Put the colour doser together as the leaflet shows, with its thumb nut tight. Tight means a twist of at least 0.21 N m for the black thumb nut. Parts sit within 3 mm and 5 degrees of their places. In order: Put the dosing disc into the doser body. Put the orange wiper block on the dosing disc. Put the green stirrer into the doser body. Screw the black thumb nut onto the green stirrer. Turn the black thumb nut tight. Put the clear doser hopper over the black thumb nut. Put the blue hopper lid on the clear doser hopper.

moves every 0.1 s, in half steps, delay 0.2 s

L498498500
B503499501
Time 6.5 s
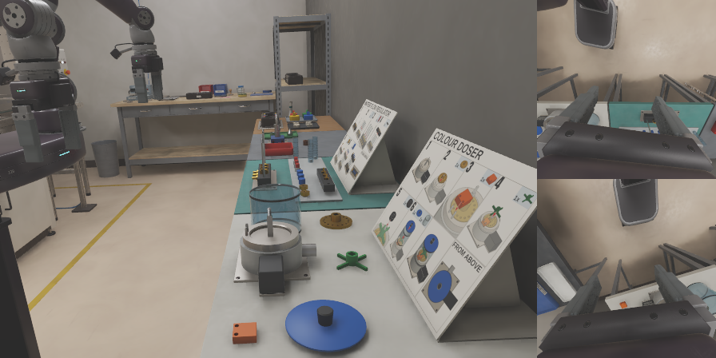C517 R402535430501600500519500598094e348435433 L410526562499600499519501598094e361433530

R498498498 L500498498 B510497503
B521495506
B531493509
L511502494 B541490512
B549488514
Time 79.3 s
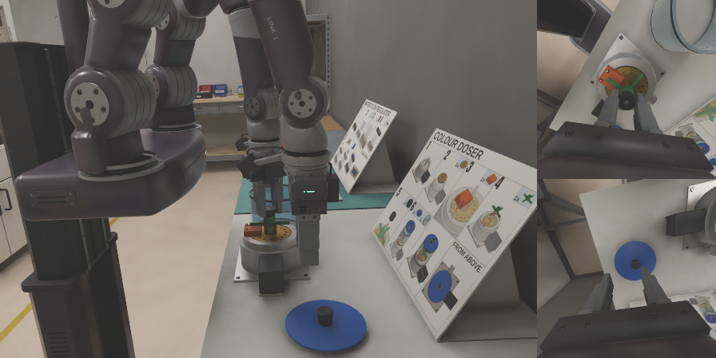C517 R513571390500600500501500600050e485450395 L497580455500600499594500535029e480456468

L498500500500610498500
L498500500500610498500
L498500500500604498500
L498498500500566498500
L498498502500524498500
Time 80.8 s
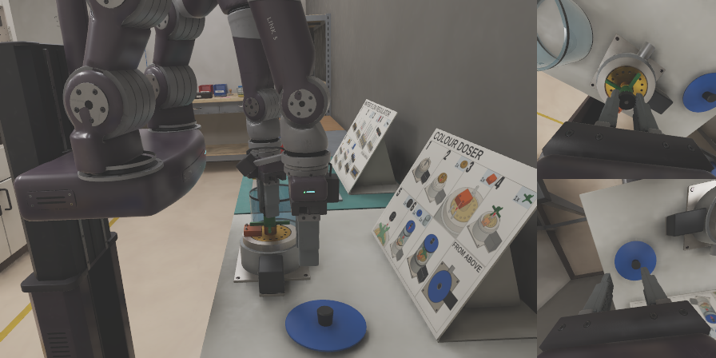C517 R513571389500600500501500600050e486450395 L497580454500600500537500407027e480456468

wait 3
L498498500500540500500
L500498500500574500500
L500498500500558500500
hold
hold
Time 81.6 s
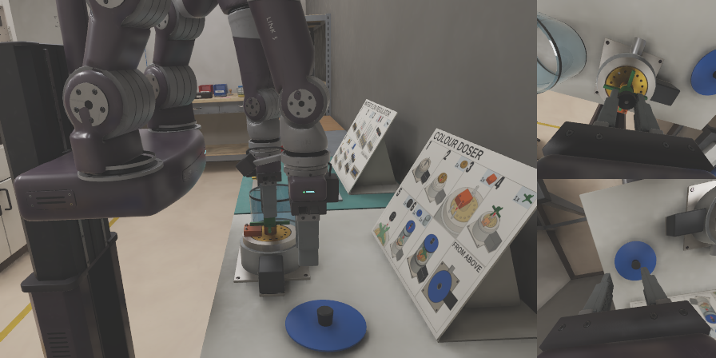C517 R513571389500600500501500600050e486450395 L497580454499600500504500400029e480456468

hold
L498498500500502498510
L498498500500502498507
hold
hold
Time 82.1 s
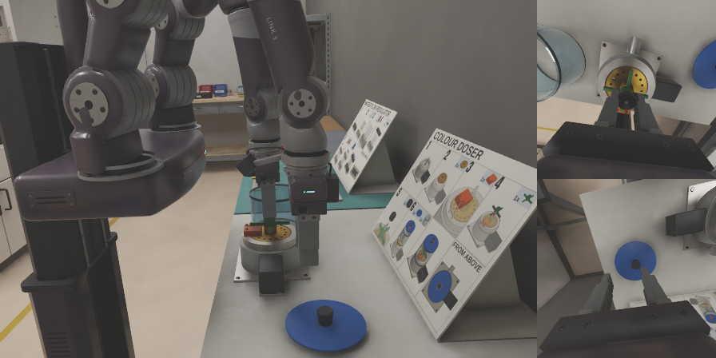C517 R513571389500600500501500600050e486450395 L497580454500600500502500400039e480456468

L498486502
L499464504
L503456520500492500500
L513464547500478500500
L526480573500466500500
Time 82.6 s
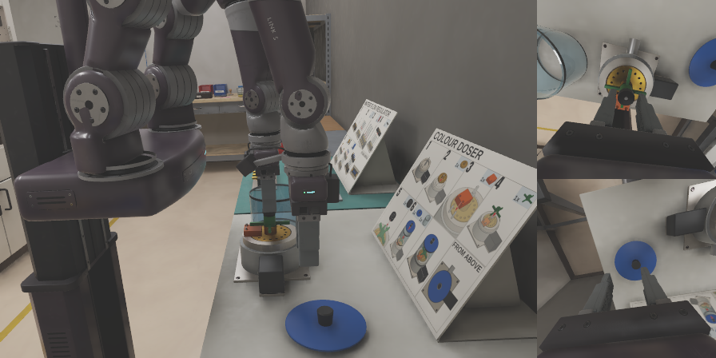C517 R513571389500600500501500600050e486450395 L497574456500600500504500400036e477451472

L535494594500458500500
L537506604500454500500
L537512604502452500500
L528514585502460500500
L515516550502476500500
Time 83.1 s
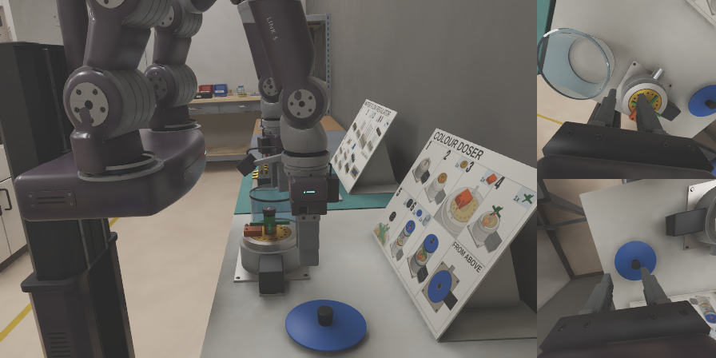C517 R513571389500600500501500600050e486450395 L506573479500600499541499409036e483450487

L505514523
L499510510502496500500
L499506504502498498500
L500504502
hold
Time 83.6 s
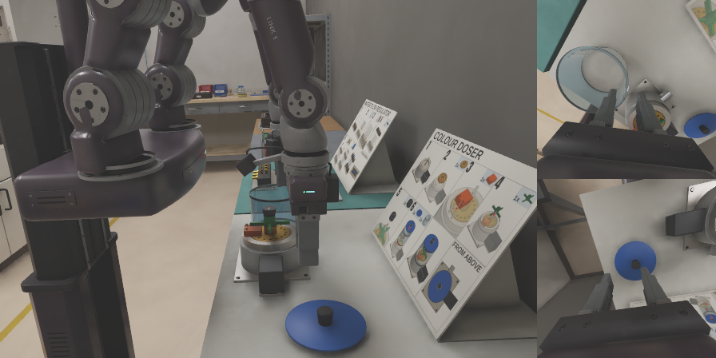C517 R513571389500600500501500600050e485450395 L508576486500600499551499414036e486453491

L498500500
hold
hold
L498516500
L498532500
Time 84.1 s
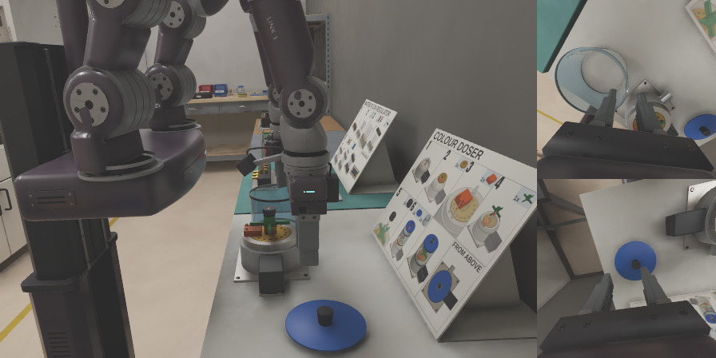C517 R513571389500600500501500600050e485450395 L508577486500600500551499414036e487453491

L498540500500502500500
L498542500
L498542500
L496540501
L498530500
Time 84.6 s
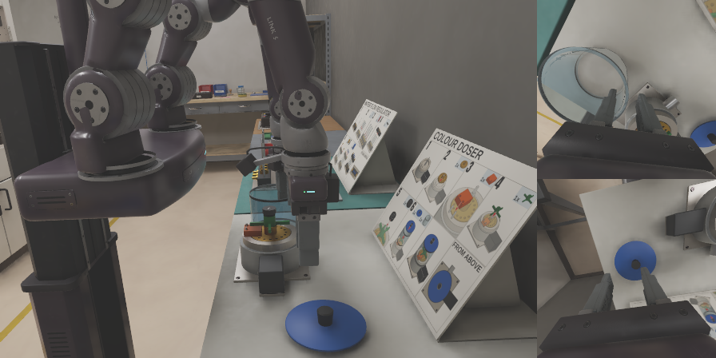C517 R513571389500600500501500600050e485450395 L508587486500600500550500413036e494462489

L498518500
L498508500
hold
L498498502
hold
